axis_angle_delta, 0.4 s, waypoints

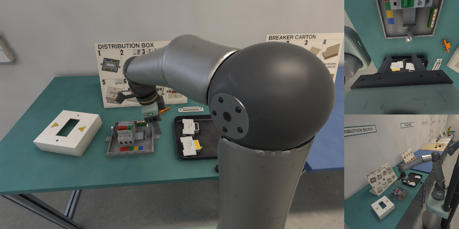R 424 164 103, -3 -20 -98, 100 2 -3, 56. Base. Camera 14 144 547, 72 -5 -69, -8 -100 0

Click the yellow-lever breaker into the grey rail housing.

position: -1.4 -5.9 -1.2; rotation: 1.00 0.04 0.00 20.2
